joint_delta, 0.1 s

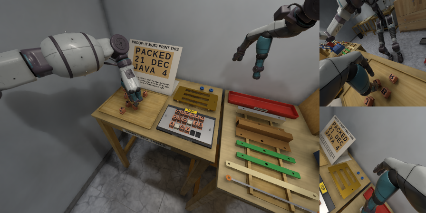R joints 88 64 -28 119 -115 95 -142, 685 -369 254, 0 0 -100, 100 0 0, 119, tips 21 -14 152, 30 130 154, 6 130 154. L joints 121 36 -93 85 125 -90 -98, 704 105 61, 0 0 -100, 83 56 0, 12, tips 21 -35 153, 23 -80 155, 9 -54 93. Torso joints 339. Base. Head -3 46. Camera 243 -4 490, 70 -3 -72, -5 -100 0

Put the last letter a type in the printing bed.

Rt500500500i500500500m500500500 L496499500497497501497501t500500500i500500500m500500500 B500500500
